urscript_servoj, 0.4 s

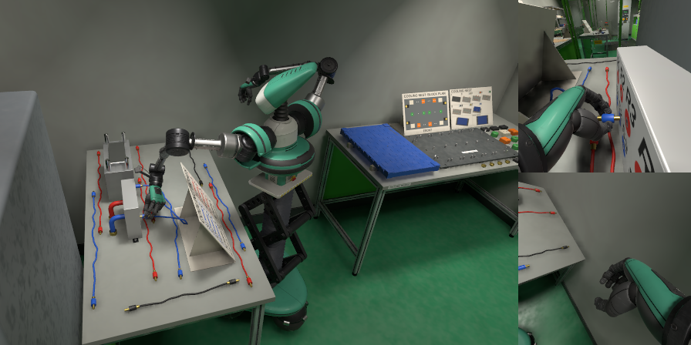R joints -1 131 26 128 103 -55 58, 414 -202 1204, 0 0 -100, 100 0 0, 28, tips 15 25 124, 21 68 125, 4 68 126, -12 69 122, -28 71 109. L joints -59 123 14 94 -94 91 25, 297 571 908, 0 58 -82, 97 -21 -15, 13, tips 14 -34 124, 24 -60 125, 6 -65 125, -10 -43 56, -22 -42 51. Torso joints 321. Base. Camera -908 1312 2093, 51 -65 -56, -75 -65 8
servoj([-0.0184, 2.2864, 0.4618, 2.2406, 1.7926, -0.9656, 1.0123]) # right
rq_move(181) # right
set_thumb([0.015, 0.025, 0.124]) # right
set_index([0.021, 0.068, 0.125]) # right
set_middle([0.004, 0.068, 0.126]) # right
set_ring([-0.012, 0.069, 0.122]) # right
set_little([-0.028, 0.071, 0.109]) # right
servoj([-1.0369, 2.1476, 0.2388, 1.6342, -1.6350, 1.5804, 0.4428]) # left
rq_move(220) # left
set_thumb([0.014, -0.034, 0.124]) # left
set_index([0.024, -0.060, 0.125]) # left
set_middle([0.006, -0.065, 0.125]) # left
set_ring([-0.010, -0.043, 0.056]) # left
set_little([-0.022, -0.042, 0.051]) # left
set_torso([0.321])
set_base([0.000, 0.000, 0.0000])

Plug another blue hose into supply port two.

servoj([-0.0265, 2.2946, 0.4674, 2.2361, 1.7947, -0.9629, 1.0148]) # right
set_thumb([0.015, 0.025, 0.125]) # right
servoj([-1.0628, 2.1615, 0.2500, 1.5977, -1.6302, 1.5732, 0.4308]) # left
rq_move(255) # left
set_thumb([0.020, -0.056, 0.115]) # left
set_index([0.021, -0.046, 0.119]) # left
set_middle([0.005, -0.053, 0.120]) # left
set_little([-0.021, -0.041, 0.052]) # left
set_base([0.000, 0.000, -0.0001])
